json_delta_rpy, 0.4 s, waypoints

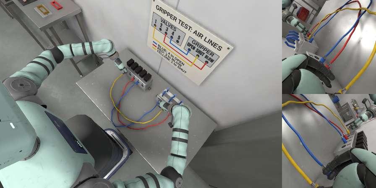R 517 -158 85, 19 0 -98, -2 100 0, 23, tips 12 22 104, 18 57 105, 3 57 105. L 517 227 85, 17 0 -99, 1 100 0, 25, tips 12 -20 104, 17 -58 105, 4 -58 105. Base. Camera 199 -226 882, 33 27 -91, 71 -71 5

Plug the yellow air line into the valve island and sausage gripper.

{"right": {"position": {"x": -3.2, "y": 0.2, "z": 9.9}, "rotation": {"roll": 0.1, "pitch": 0.2, "yaw": 0.1}, "thumb": {"thumb_x": 0.2, "thumb_y": 0.2, "thumb_z": 0.0}, "index": {"index_x": 0.0, "index_y": 0.7, "index_z": 0.2}, "middle": {"middle_x": 0.0, "middle_y": 0.1, "middle_z": 0.0}}, "left": {"position": {"x": -4.3, "y": -0.4, "z": 9.3}, "rotation": {"roll": -0.1, "pitch": 0.2, "yaw": -0.1}, "grip": 0.32, "thumb": {"thumb_x": 0.3, "thumb_y": 1.0, "thumb_z": 0.5}, "index": {"index_x": 0.0, "index_y": -0.1, "index_z": 0.0}, "middle": {"middle_x": 0.0, "middle_y": 0.1, "middle_z": 0.0}}, "base": {"forward": 0.4, "left": -0.9, "turn_left": 0.0}}
